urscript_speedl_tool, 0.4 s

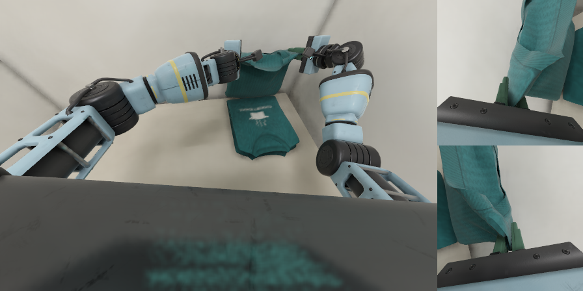R 290 294 622, -45 30 84, -4 -95 32, 8. L 76 293 594, 29 30 91, 4 95 -32, 9. Base. Camera 1372, 0 85 53, 100 0 0

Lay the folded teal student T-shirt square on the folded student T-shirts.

speedl(in_tool([0.009, -0.074, -0.035, 0.07, -0.01, 0.02]), a=5) # right
rq_move(241) # right
speedl(in_tool([0.018, 0.077, -0.031, -0.08, 0.00, -0.03]), a=5) # left
rq_move(245) # left
set_base([0.000, 0.000, 0.000])
